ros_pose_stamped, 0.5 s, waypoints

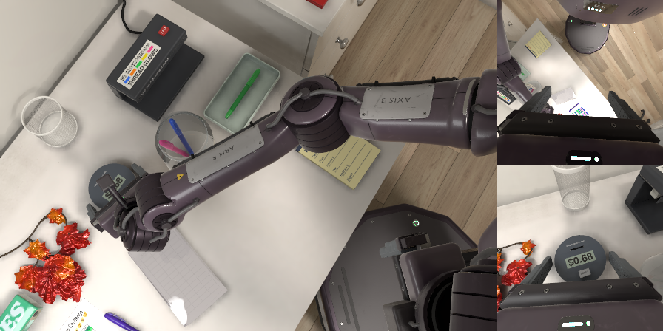R 688 -360 783, 36 -58 -73, -85 -53 0, 110. L 302 -60 1235, 0 0 -100, 0 100 0, 110. Camera 459 -120 1774, -5 -23 -97, -98 21 0
right_pose: {position: {x: 0.6881, y: -0.3602, z: 0.7829}, orientation: {x: 0.814, y: -0.452, z: 0.319, w: 0.177}}
right_gripper: {position: 0.1098}
left_pose: {position: {x: 0.3022, y: -0.0603, z: 1.2346}, orientation: {x: 0.000, y: -1.000, z: -0.002, w: 0.001}}
left_gripper: {position: 0.1100}

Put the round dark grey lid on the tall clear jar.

right_pose: {position: {x: 0.6912, y: -0.3644, z: 0.7694}, orientation: {x: 0.814, y: -0.452, z: 0.320, w: 0.176}}
left_pose: {position: {x: 0.3019, y: -0.0603, z: 1.2349}, orientation: {x: 0.000, y: -1.000, z: -0.001, w: 0.001}}
